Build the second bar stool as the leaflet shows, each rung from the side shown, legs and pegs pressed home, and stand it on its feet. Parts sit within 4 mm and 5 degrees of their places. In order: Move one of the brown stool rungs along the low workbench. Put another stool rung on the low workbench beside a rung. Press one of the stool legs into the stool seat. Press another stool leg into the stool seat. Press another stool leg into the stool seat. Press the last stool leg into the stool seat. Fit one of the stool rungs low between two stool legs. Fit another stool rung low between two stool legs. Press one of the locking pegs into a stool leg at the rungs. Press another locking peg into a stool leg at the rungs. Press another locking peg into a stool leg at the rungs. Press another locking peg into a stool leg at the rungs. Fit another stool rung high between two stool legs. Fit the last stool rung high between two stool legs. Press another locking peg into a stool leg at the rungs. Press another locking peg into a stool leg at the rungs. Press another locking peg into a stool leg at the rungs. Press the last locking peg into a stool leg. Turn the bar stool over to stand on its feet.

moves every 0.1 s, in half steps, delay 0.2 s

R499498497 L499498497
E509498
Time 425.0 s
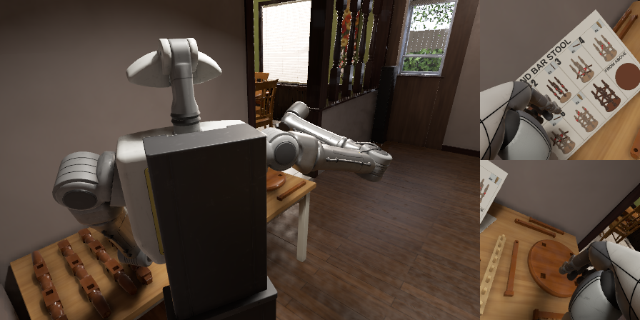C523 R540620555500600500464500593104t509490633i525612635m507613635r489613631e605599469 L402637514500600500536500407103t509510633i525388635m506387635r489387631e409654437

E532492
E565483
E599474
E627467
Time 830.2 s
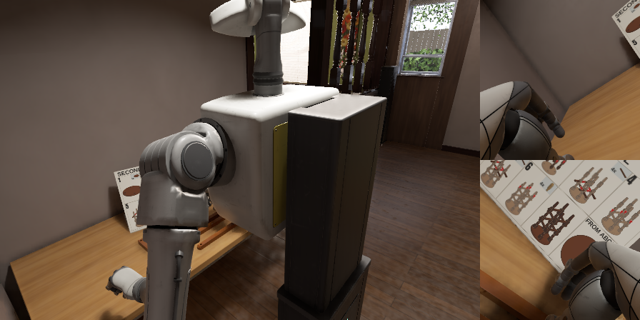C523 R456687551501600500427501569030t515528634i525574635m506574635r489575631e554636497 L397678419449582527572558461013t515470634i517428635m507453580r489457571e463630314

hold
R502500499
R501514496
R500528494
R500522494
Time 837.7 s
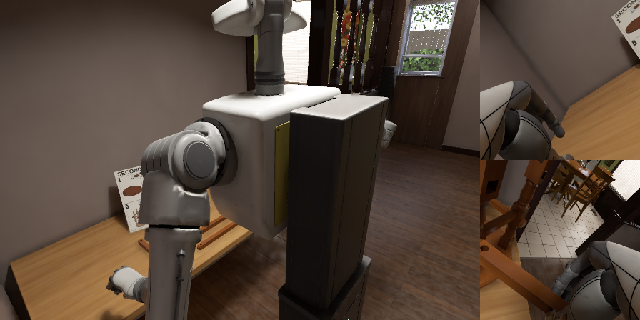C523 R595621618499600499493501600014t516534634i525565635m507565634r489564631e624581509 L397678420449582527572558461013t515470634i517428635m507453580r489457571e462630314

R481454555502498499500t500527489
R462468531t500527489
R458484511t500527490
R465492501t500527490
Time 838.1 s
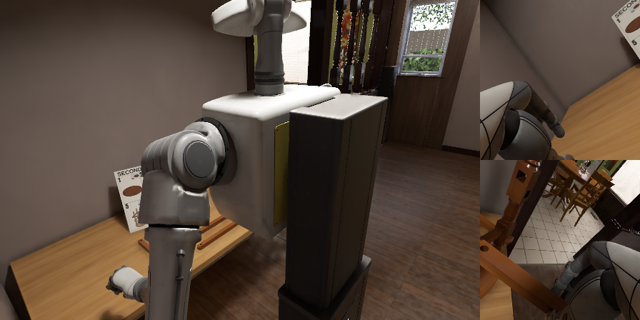C523 R591612630500600499491501600014t516534634i525565635m507565634r489564631e616574520 L397678420449582527572558461013t515470634i517428635m507453580r489457571e462630314

R479498494t500527490
Rt500527490
Rt500527490
R501496498t500527490
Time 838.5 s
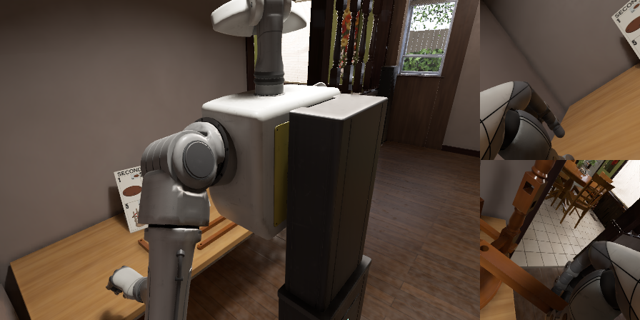C523 R586612630500600500491500600014t516534634i525565635m507565634r489564631e615575522 L397678420449582527572558461013t515470634i517428635m507453580r489457571e462630314

Rt500527490
R497498497498498499500t500527490
R495500496496498499500t500527490
R493500496t500527490
R493498496t499527490
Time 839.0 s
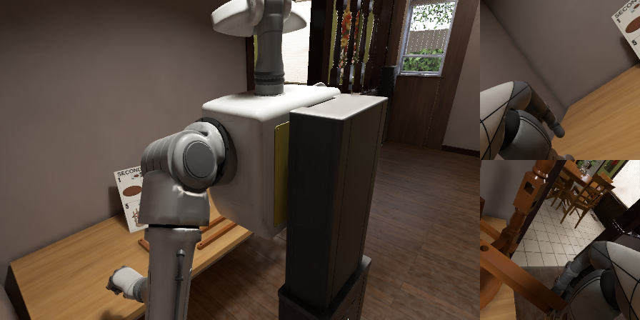C523 R586612630500600499490501600014t516534634i525565635m507565634r489564631e614575522 L397678420449582527572558461013t515470634i517428635m507453580r489457571e462630314

R492498498t499527490
R492496498t499527490
R492496498t499527490
R490496497t499527490
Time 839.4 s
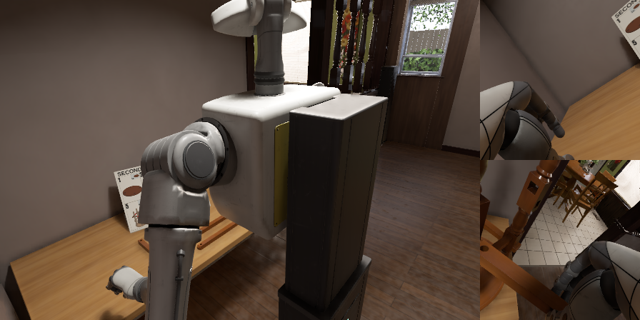C523 R584613631501600498490502600014t516534634i525565635m507565634r489564631e613575523 L397678420449582527572558461013t515470634i517428635m507453580r489457571e462630314

R489496495t499527490
R489496495t499527490
R488496497t499528490i498486495m499493497
R488498497t499528490
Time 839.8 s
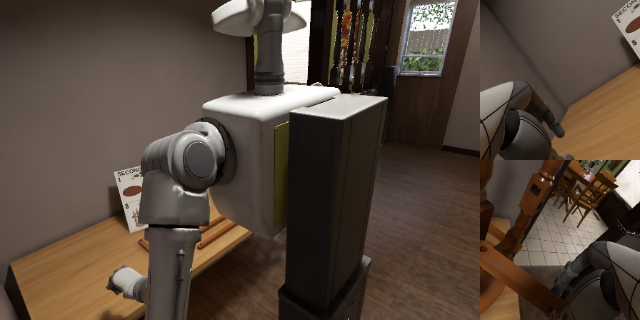C523 R582612630501600498490502600014t516534634i525564635m507564634r489564631e613575523 L397678420449582527572558461013t515470634i517428635m507453580r489457571e462630314

R488498497t499528489
R488498497t499528489
R486496496t499528489
R486496496t499528489
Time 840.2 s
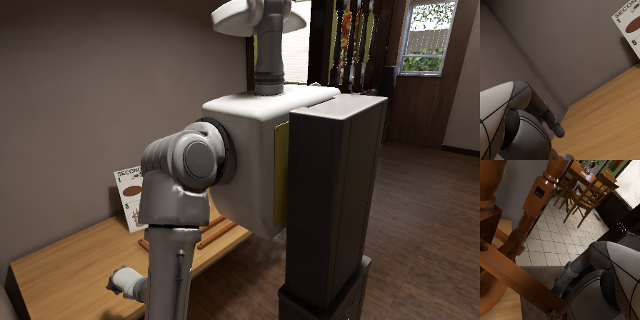C523 R580613630501600498490502599014t516534634i524564635m506565634r489564631e612576524 L397678420449582527572558461013t515470634i517428635m507453580r489457571e462630314

R488498497t499528489
R488498497t499528489
R488498497t499528489
R488498497t499528489r501494498
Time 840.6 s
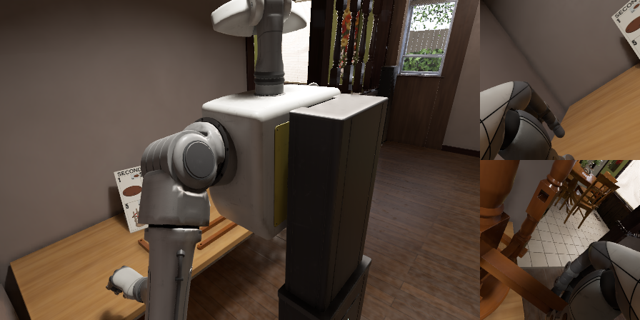C523 R577613630500600498490502599014t516534634i524564635m506565634r489564631e611576524 L397678420449582527572558461013t515470634i517428635m507453580r489457571e462630314

R488498497t499528489
R488496497t499528489
R488496497t499528489
R486498496t499528489
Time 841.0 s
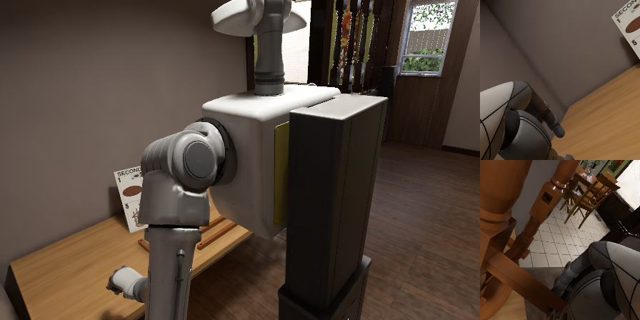C523 R575613630500600498490502599014t516534634i524564635m506565634r489564631e611576525 L397678420449582527572558461013t515470634i517428635m507453580r489457571e462630314

R486498496t498528489
R488498497t498528489
R488498497t498528489
R486500496t498528489
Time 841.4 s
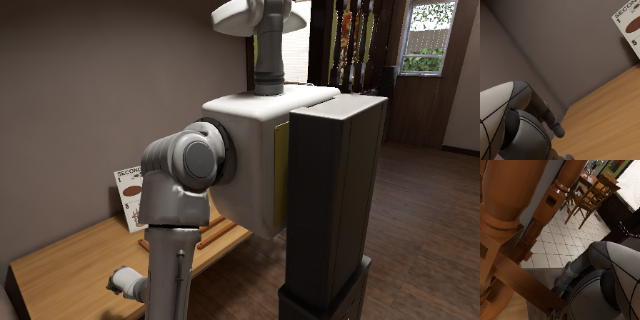C523 R572613630500600498490502599014t516534634i524564635m506565634r490564631e610577525 L397678420449582527572558461013t515470634i517428635m507453580r489457571e462630314

R485500496t498528489
R501496498t498528489
R502498499t498528489
Rt498528489
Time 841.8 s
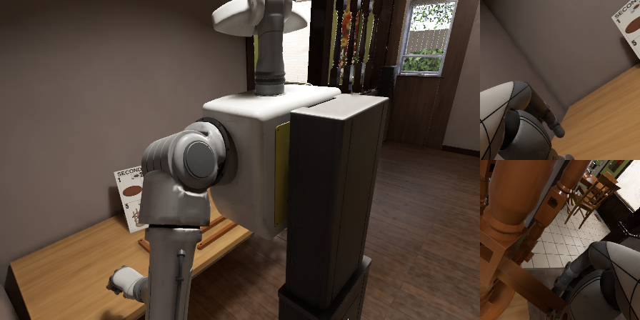C523 R571613630500600498490502600014t516534634i524564635m506564634r490564631e609577525 L398678420449582527572558461013t515470634i517428635m507453580r489457571e462630314

Rt498528489
Rt498528489i499487495
Rt498528489
Rt498528489
R499496496499500498500t498528489r499494498
